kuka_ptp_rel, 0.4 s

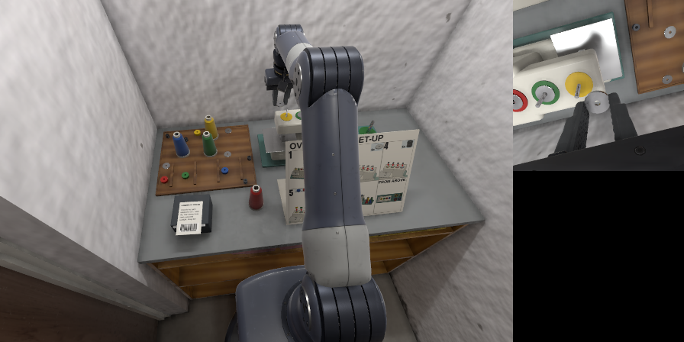R joints 3 58 43 1 72 -5, 702 -26 258, 11 1 -99, -3 100 0, 27. Torso joints 591. Base. Head -7 54. Camera 14 144 818, 58 -7 -81, -13 -99 0

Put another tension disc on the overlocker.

PTP_REL {A1 2.14, A2 0.38, A3 1.73, A4 0.24, A5 -2.99, A6 -1.16}
GRIP(0.1)
